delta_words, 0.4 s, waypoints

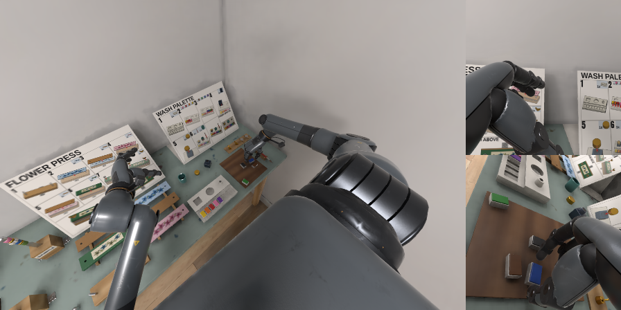R 102 700 515, -1 100 1, -95 -1 -32, 22, tips 17 20 123, 26 73 125, 6 44 75, -13 40 67. L -305 461 319, 24 65 73, 79 30 -53, 96, tips 17 13 122, 29 -106 123, 6 -107 125, -18 -107 121. Base. Camera 1534, 0 79 61, 100 0 0

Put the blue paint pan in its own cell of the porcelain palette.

R down 7 tipaway 0 open 1t500500500i500499500m500500500r500500499 L right 0 B500500500
